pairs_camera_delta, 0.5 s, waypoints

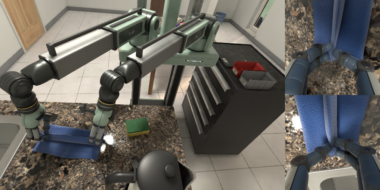R -377 149 612, -9 73 68, -9 67 -74, 3, tips 0 -9 145, 12 11 145, -12 11 145. L -177 167 607, -33 86 39, 2 -41 91, 1, tips 0 8 144, 12 -9 146, -12 -12 145. Camera 1503, 8 -72 -69

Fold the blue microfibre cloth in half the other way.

R: position x=+0 y=+3 z=-16 rotation rx=-0.5 ry=+0.0 rz=+0.0 grip=+36 thumb thumb_x=+0 thumb_y=-19 thumb_z=+1 index index_x=+0 index_y=+17 index_z=+2 middle middle_x=+0 middle_y=+16 middle_z=+1 | L: position x=+0 y=+3 z=-15 rotation rx=-0.9 ry=-0.8 rz=+0.7 grip=+38 thumb thumb_x=+0 thumb_y=+21 thumb_z=+2 index index_x=+0 index_y=-19 index_z=+0 middle middle_x=+0 middle_y=-15 middle_z=+2
